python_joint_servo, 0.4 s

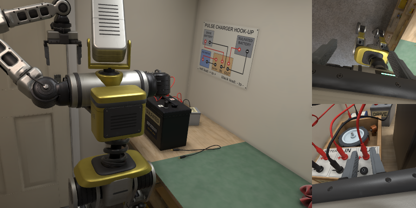R joints 79 15 -130 58 -130 97 -41, 549 -348 121, 18 -92 -34, -98 -20 0, 25. L joints 141 41 -83 117 144 -105 86, 231 131 517, 0 0 -100, 0 -100 0, 110. Torso joints 476. Base. Camera -860 283 754, 82 -45 -35, -45 -89 7
right.servo_j([1.379, 0.261, -2.275, 1.012, -2.262, 1.686, -0.708])
right.gripper.move(0.025)
left.servo_j([2.460, 0.719, -1.455, 2.035, 2.515, -1.831, 1.493])
left.gripper.move(0.110)
torso.move(0.476)
base.move(0.000, 0.000, 0.000)

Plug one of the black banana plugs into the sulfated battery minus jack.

right.servo_j([1.418, 0.247, -2.213, 1.102, -2.260, 1.800, -0.700])
left.servo_j([2.457, 0.720, -1.457, 2.045, 2.511, -1.823, 1.495])
torso.move(0.480)
